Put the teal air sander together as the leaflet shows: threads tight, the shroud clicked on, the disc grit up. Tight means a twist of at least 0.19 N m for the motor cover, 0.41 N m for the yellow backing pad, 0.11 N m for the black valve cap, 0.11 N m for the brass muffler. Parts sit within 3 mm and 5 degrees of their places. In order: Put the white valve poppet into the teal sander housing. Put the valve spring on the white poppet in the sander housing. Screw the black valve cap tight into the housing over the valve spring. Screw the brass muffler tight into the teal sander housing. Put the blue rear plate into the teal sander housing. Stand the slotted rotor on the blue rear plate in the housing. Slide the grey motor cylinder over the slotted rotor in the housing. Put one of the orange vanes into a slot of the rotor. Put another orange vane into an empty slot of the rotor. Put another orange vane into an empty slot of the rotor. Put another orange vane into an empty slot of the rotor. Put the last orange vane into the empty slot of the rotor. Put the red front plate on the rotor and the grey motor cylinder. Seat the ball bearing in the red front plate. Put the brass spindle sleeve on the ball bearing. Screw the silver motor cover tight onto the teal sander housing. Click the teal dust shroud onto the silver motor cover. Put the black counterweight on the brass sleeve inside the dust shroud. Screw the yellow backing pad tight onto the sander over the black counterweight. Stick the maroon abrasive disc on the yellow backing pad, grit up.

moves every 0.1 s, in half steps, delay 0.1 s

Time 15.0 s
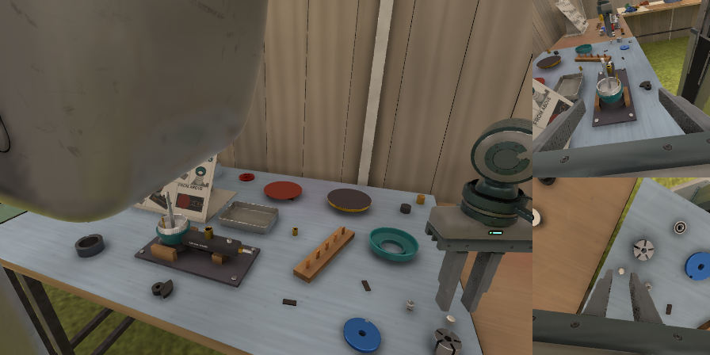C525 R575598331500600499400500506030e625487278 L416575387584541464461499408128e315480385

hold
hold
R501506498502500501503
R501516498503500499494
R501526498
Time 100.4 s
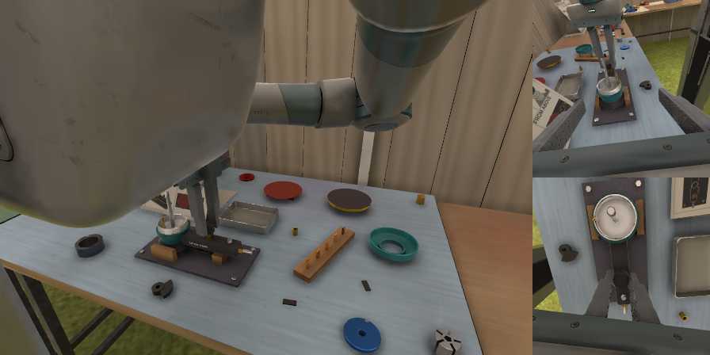C525 R468588375501600500564500577026e551521377 L416575387584541464461499408128e315480385

R501500498500614500500
R501500498502614501500
R501498498503614499500
R501498498501614498500
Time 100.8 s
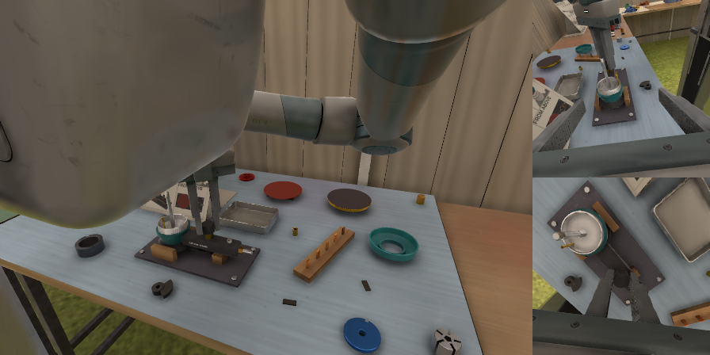C525 R467588375501600499596500528026e551530372 L416575387584541464461499408128e315480385

R501498498500614500500
R501498498500614500500
R501498498502612501500
R501500498502612501500
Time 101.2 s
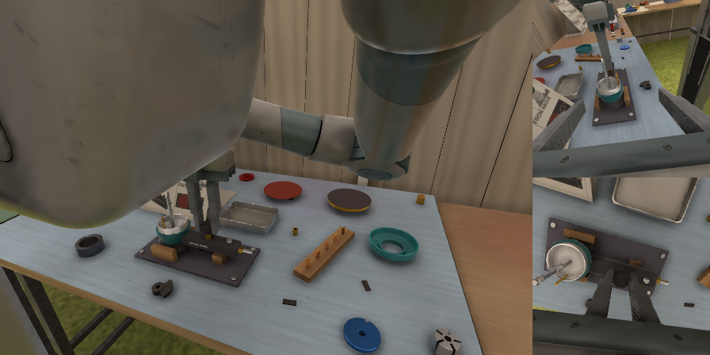C525 R467588375500600499595499469026e549540365 L416575387584541464461499408128e315480385

R501500498502614501500
R501500498500614500500
R501500498500598500500
R501500498500568500500
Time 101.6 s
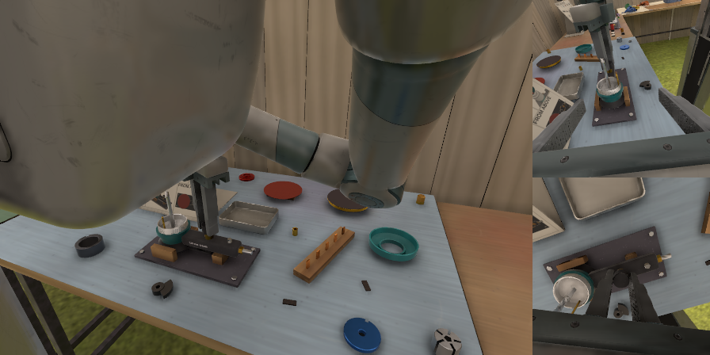C525 R467588375500600499561500421026e545548357 L416575387584541464461499408128e315480385

hold
hold
hold
hold
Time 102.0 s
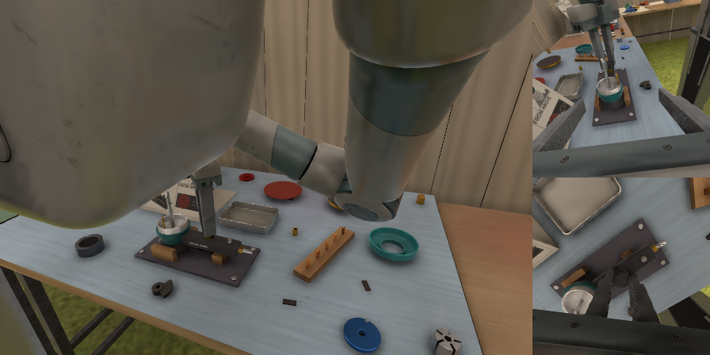C525 R467588375500600499542499409026e543552353 L416575387584541464461499408128e315480385

hold
R501498498500500500515
hold
hold
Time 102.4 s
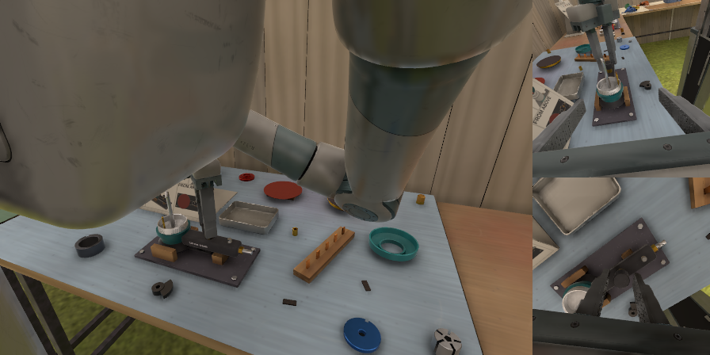C525 R467588375500600499542499409041e543552353 L416576387584541464461499408128e315481385

hold
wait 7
R501498496500488500500
R501498496500464500500
R501500496500440500500
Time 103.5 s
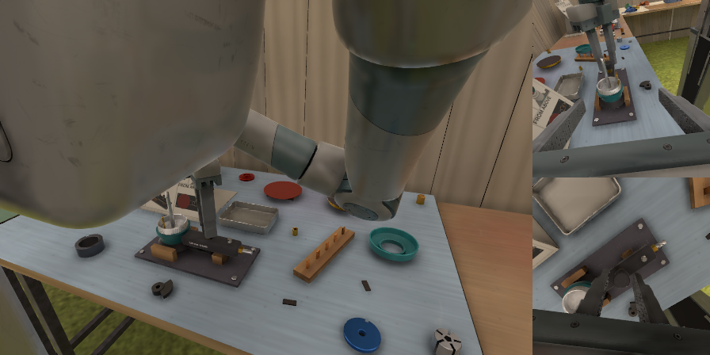C525 R467588375500600499543499410041e543552354 L416575387584541464461499408128e315480385

R501500498500422500500
R503500499500416500500
R503498499499412502500
R503498497499412502500
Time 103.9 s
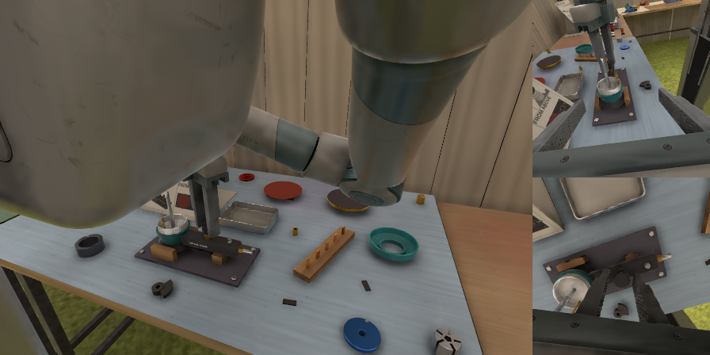C525 R467588375500600499571499429041e546547359 L416575387584541464461499408128e315480385

R501498496499412502500
R501498496500412500500
R501498496500412500500
R501498498500412500500
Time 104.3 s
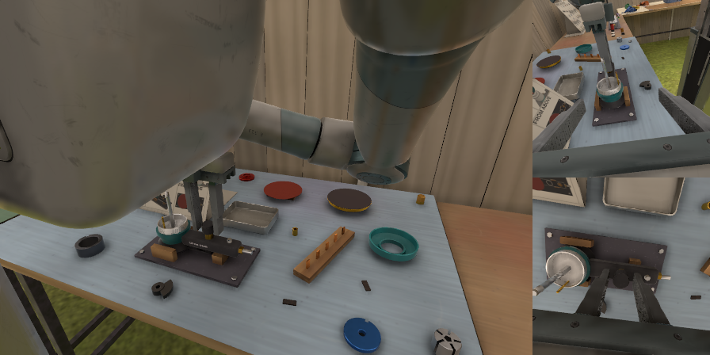C525 R467588375500600499595499469041e549540365 L416575387584541464461499408128e315480385

R501498498498412499500
R501498498497414501500
R501498496497414501500
R501498496499412502500
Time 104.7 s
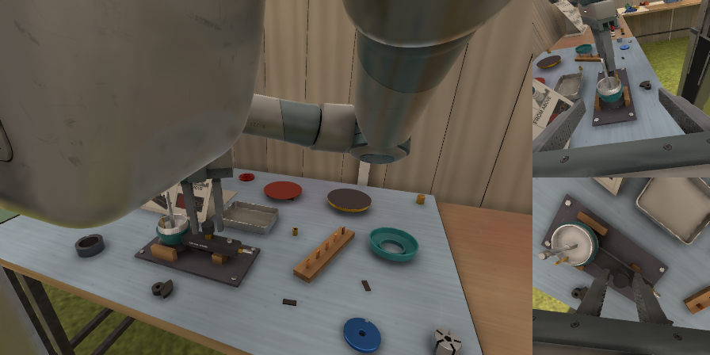C525 R467588375501600499599499515041e550533370 L416575387584541464461499408128e315480385

R501498496500412500500
R501498496500412500500
R501498498500412500500
R501498498499412502500
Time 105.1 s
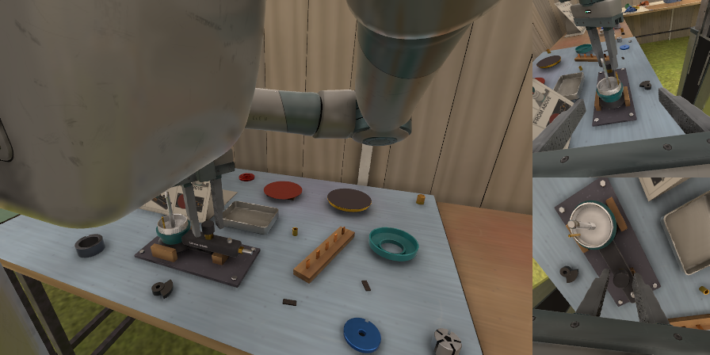C525 R468588375502600499582499557041e551526375 L416575387584541464461499408128e315480385

R501498498500412500500
R501498498498412499500
R501498498498412499500
R503498497498412499500
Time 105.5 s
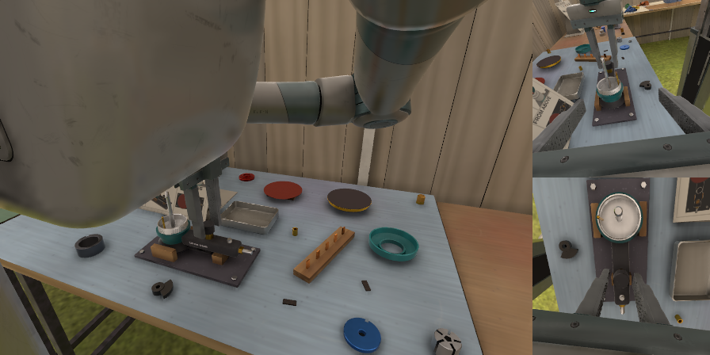C525 R467588375502600500547499588041e551519379 L416575387584541464461499408128e315480385

R501498498499412502500
R503498497499412502500
R501498496499412502500
R501498498500412500500
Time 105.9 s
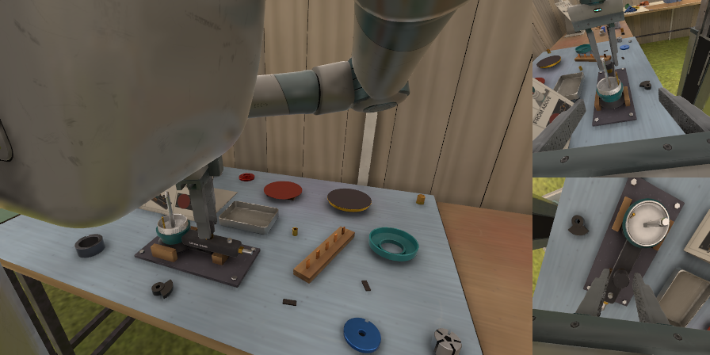C525 R467588375502600500503500600041e550512382 L416575387584541464461499408128e315480385

R501498498500424500500
R501498498500448500500
hold
hold
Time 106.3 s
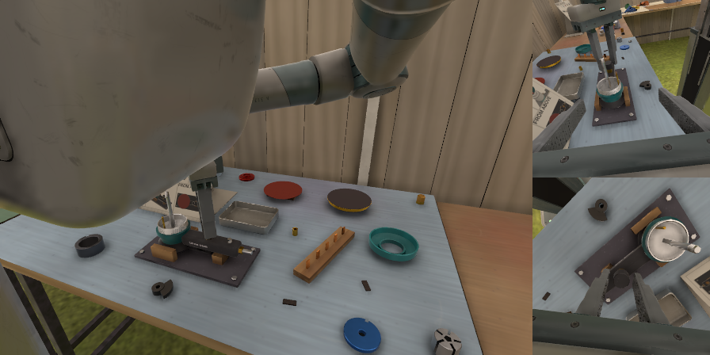C525 R467588375502600501462500593041e549507385 L416575387584541464461499408128e315480385

hold
hold
hold
hold
R501498498500500500496
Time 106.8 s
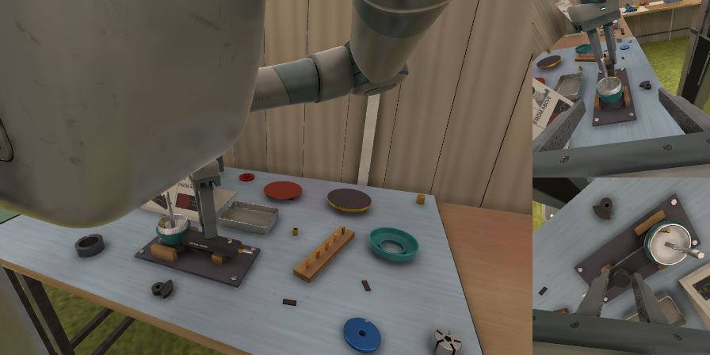C525 R467588375501600501458500591041e549506385 L416575387584541464461499408128e315480385

hold
R501498498500500500496
hold
R501498498500500500496
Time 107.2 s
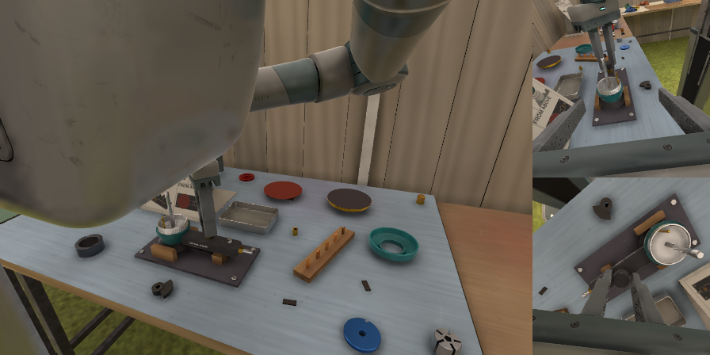C525 R467588375501600501458500591033e549506385 L416575387584541464461499408128e315480385

hold
R501498498500500500496
hold
R501500498500500500496
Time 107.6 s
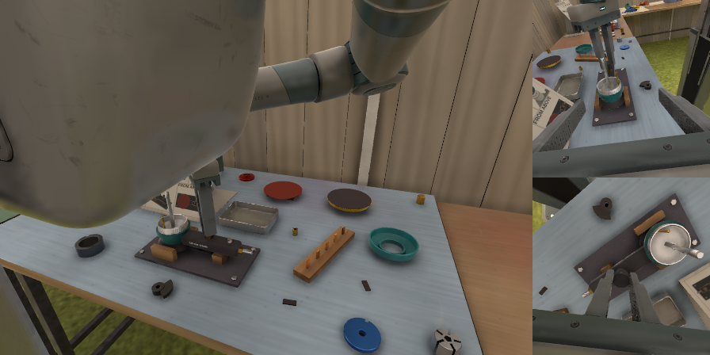C525 R467588375501600500458500591026e549506385 L416575387584541464461499408128e315480385

hold
hold
hold
hold
R501498496
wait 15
R501498498500514500500
R501498496500544500500
R501498498500574500500
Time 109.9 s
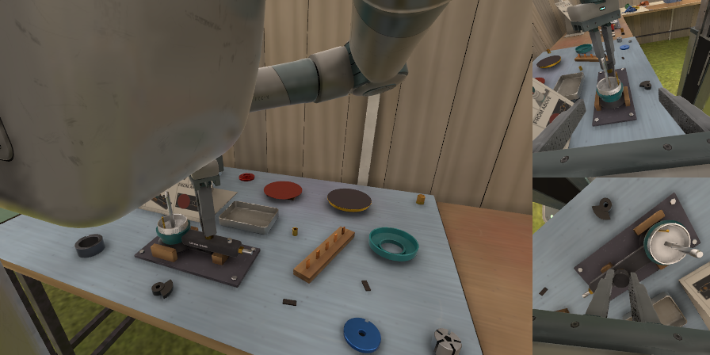C525 R467588375502600500460500592026e549506385 L416575387584541464461499408128e315480385

R501498498500594500500
R501498498500604500500
R501498498502606501500
R501498498502608501500
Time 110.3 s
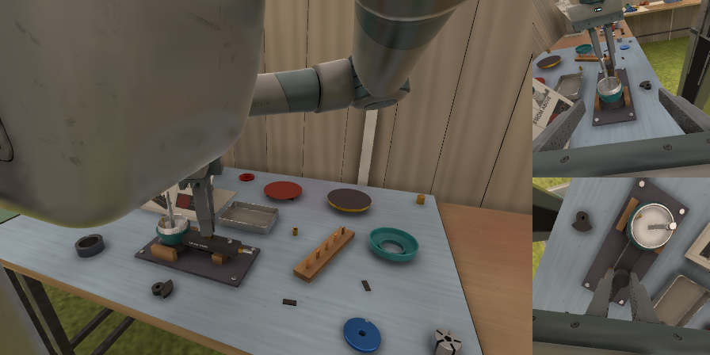C525 R468588375502600500507500600026e550512382 L416575387584541464461499408128e315480385

R501498498502608501500
R501498498502608501500
R501500498500598500500
R501498498500480500500
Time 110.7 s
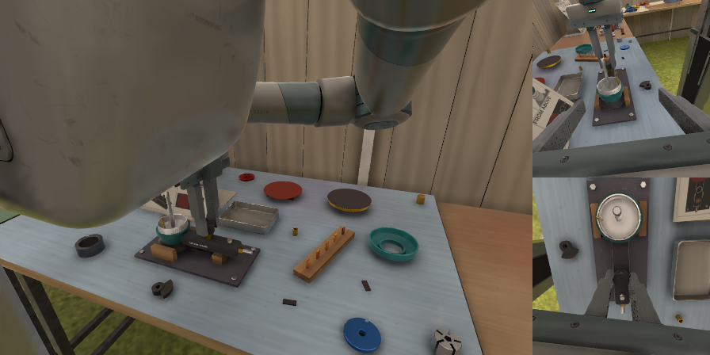C525 R468588375501600499559500581026e551520378 L416575387584541464461499408128e315480385

hold
hold
hold
hold
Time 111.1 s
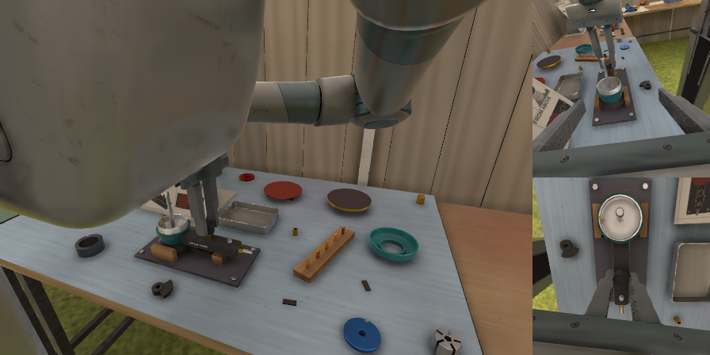C525 R467588375501600499549500587026e551520378 L416576387584541464461499408128e315480385

R501498496500504500514
hold
R501498498
hold
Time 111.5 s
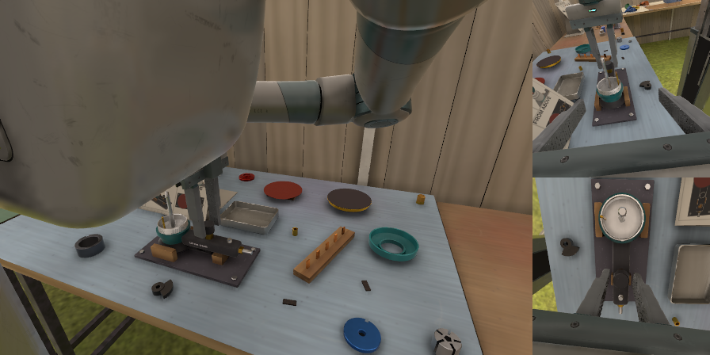C525 R467587375501600499549500587040e551520378 L416575387584541464461499408128e315480385

hold
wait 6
R501498496500492500500
R501498496500468500500
R501498496500444500500
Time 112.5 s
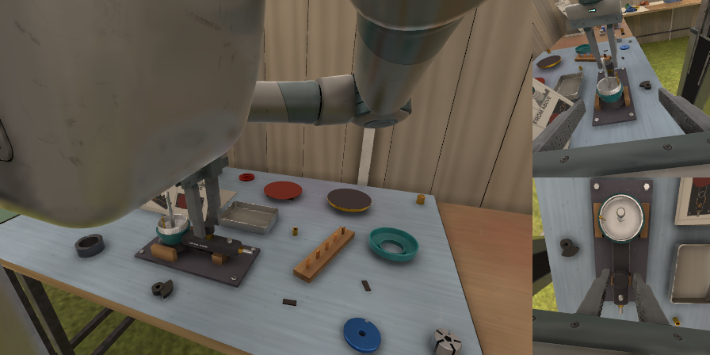C525 R467588375501600499549500587040e551520378 L416575387584541464461499408128e315480385

R501498496500426500500
R501498498500416500500
R501500496500414500500
R503498499499412502500
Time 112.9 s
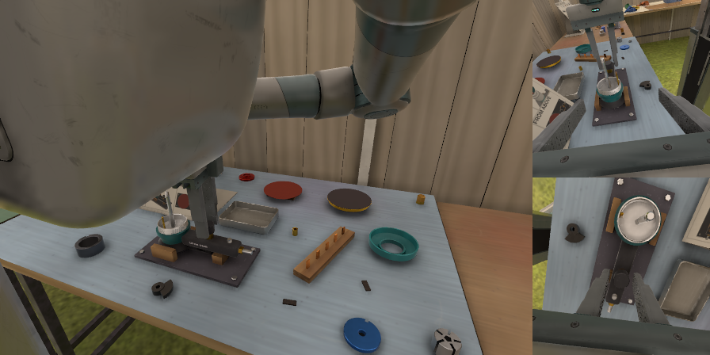C525 R467588375502600500518500598040e551515381 L416575387584541464461499408128e315480385

R503498497499412502500
R503498499499412502500
R501498498500420500500
R501498498500444500500
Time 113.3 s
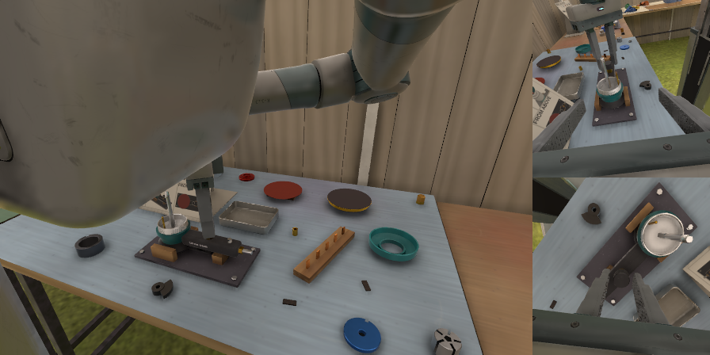C525 R467588375501600500472500596040e550509384 L416575387584541464461499408128e315480385

R501498498500468500500
hold
hold
hold
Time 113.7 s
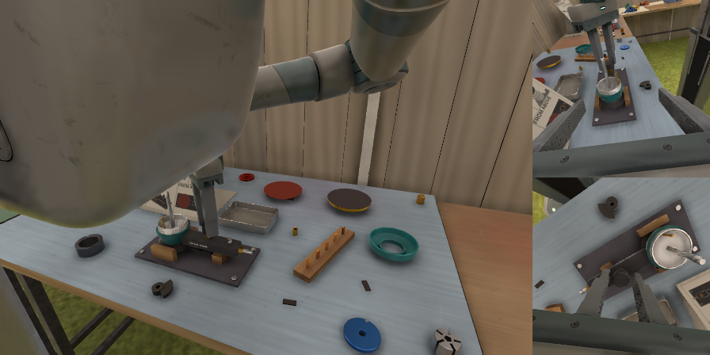C525 R467587375501600500449500586040e549505385 L416576387584541464461499408128e315480385

hold
hold
R501500498500500500496
hold
R501500496500500500496
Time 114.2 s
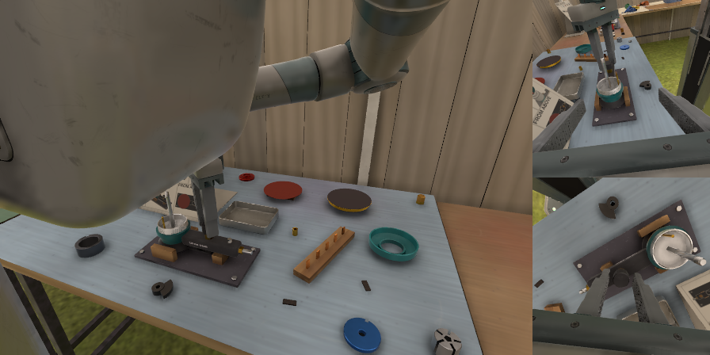C525 R467587375501600500449500586036e549505385 L416575387584541464461499408128e315480385

R501498496
R501498496500500500496
hold
R501498498500500500496
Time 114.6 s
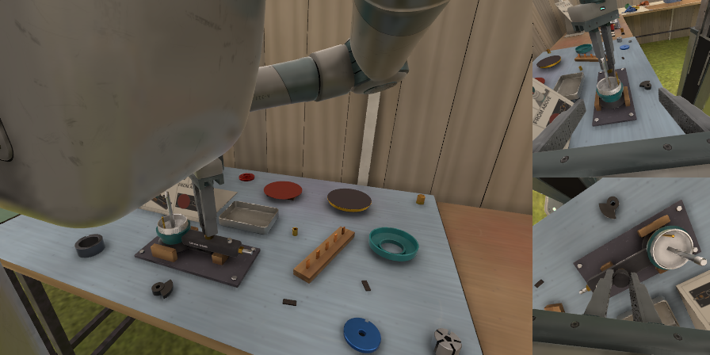C525 R467588375501600500449501586028e549505385 L416575387584541464461499408128e315480385

hold
R501498498500500500496
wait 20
R501498498500504500500
R501498498500512500500
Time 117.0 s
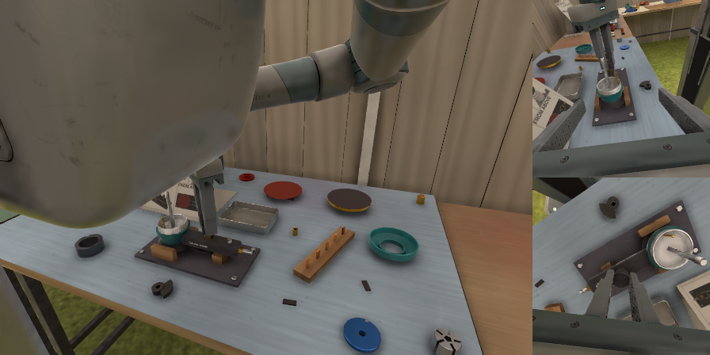C525 R467588375501600500449501586026e549505385 L416575387584541464461499408128e315480385

R501498498502520501500
R501498496502524501500
R501498498500500500500
hold
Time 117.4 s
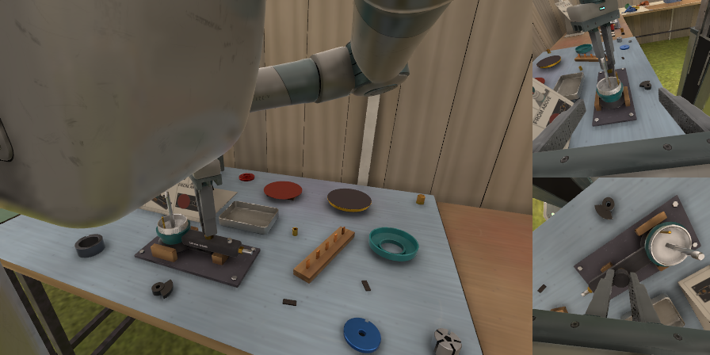C525 R468588375501600500456500590026e550506385 L416575387584541464461499408128e315480385

hold
hold
hold
R501498498500498500515
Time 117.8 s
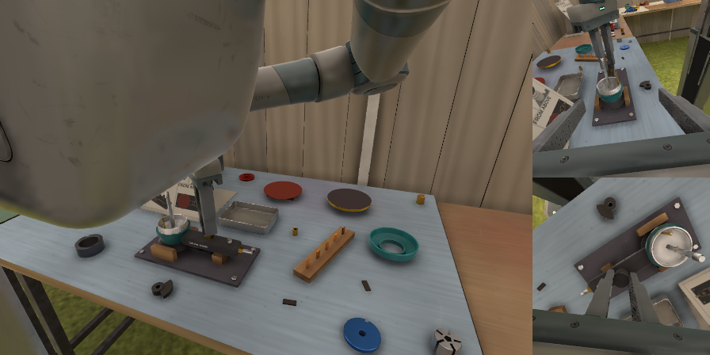C525 R467588375501600499453501588026e550506385 L416575387584541464461499408128e315480385

hold
hold
hold
hold
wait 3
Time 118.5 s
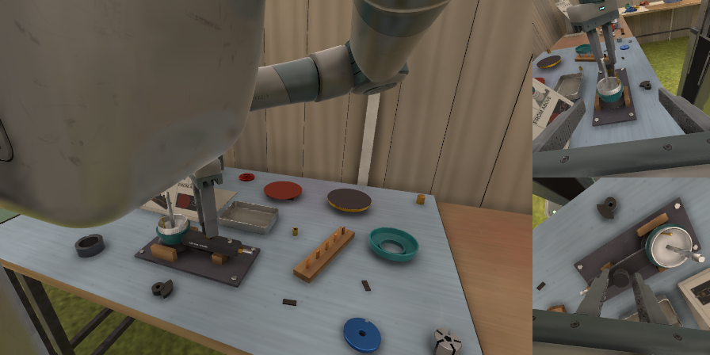C525 R467588375501600499452501588041e549506385 L416575387584541464461499408128e315480385

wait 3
R503478497501498503500
R509456499501496503500
R534446507501492503500
R562450518501490503500
R594466529501490503500
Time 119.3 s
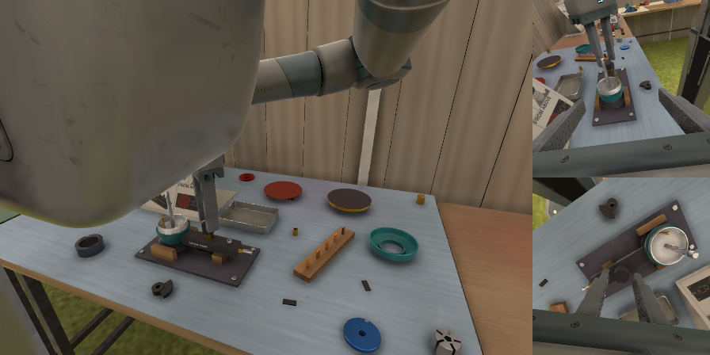C525 R468583376500600500451500587041e551503386 L416575387584541464461499408128e315480385

R616482538501490503500
R628492540500490500500
R634496542500488500500
R632498542500488500500
